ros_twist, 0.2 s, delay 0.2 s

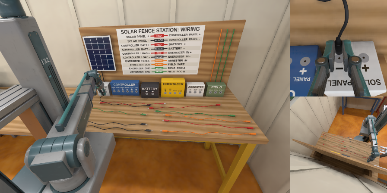R -109 706 61, 0 38 -93, -100 -1 0, 11. Base. Camera 401 -263 673, -13 83 -54, 99 12 -5

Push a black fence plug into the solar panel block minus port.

twist: {linear: {x: -0.001, y: 0.024, z: 0.001}, angular: {x: 0.00, y: 0.00, z: 0.00}}
gripper: {position: 0.000}
cmd_vel: {linear: {x: 0.000, y: 0.000}, angular: {z: 0.00}}
